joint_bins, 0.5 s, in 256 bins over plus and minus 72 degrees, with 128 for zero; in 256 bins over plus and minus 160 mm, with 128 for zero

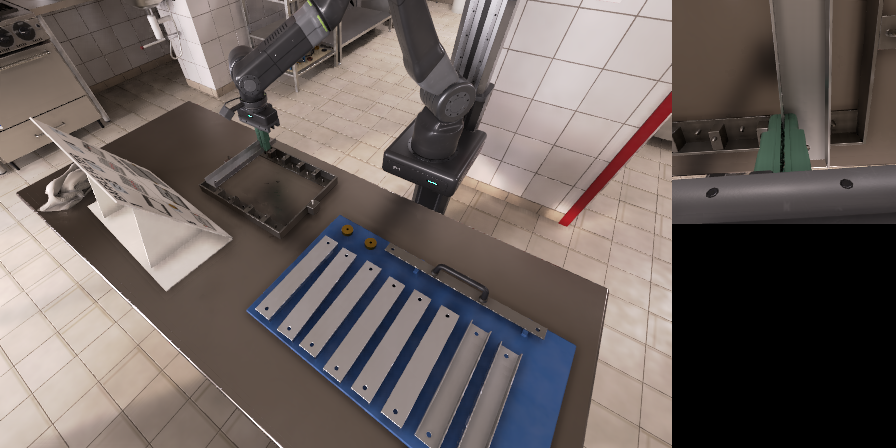R joints 39 42 79 1 60 -39, 438 -383 965, 0 1 -100, 0 -100 -1, 1. Torso joints 480. Base. Camera 923 223 1510, -51 -37 -78, -57 82 -2

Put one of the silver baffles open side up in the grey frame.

134 134 123 128 127 122 1 128 128 128 128
